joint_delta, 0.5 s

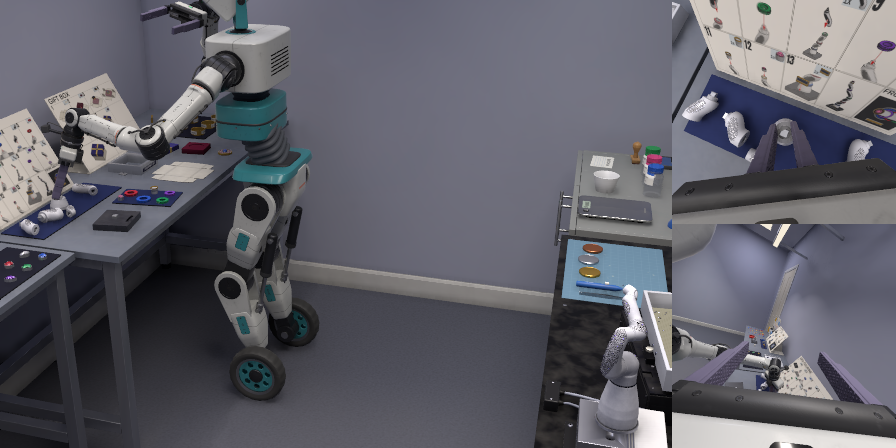R joints 69 21 -33 139 -115 64 21, 321 87 543, 28 96 -7, 94 -26 21, 128. L joints 29 53 -26 91 -137 84 47, 530 463 60, 31 18 -93, 51 -86 0, 25. Torso joints 384. Base. Camera -1066 2657 1041, 27 -88 -39, -96 -29 0

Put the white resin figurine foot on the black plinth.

L480589541570603521406475 B500500500
